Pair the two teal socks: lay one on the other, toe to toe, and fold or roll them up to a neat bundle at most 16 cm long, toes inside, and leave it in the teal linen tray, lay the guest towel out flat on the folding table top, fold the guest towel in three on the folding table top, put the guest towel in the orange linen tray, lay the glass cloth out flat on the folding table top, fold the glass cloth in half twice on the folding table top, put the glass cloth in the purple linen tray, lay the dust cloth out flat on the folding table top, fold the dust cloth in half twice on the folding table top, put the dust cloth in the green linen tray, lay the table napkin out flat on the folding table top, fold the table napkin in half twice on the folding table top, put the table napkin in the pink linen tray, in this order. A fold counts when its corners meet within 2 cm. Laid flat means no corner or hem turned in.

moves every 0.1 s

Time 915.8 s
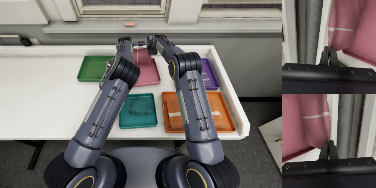C556 R510650447479569569490428569003e536583333 L479650442500570572511571431003e484584325 E500556

R500500499
hold
hold
R500499499
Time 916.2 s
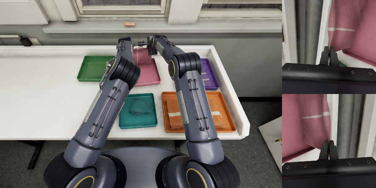C556 R510651447479569569490428569003e536584333 L479650442500569572510572431003e484584325 E500556

hold
hold
hold
hold
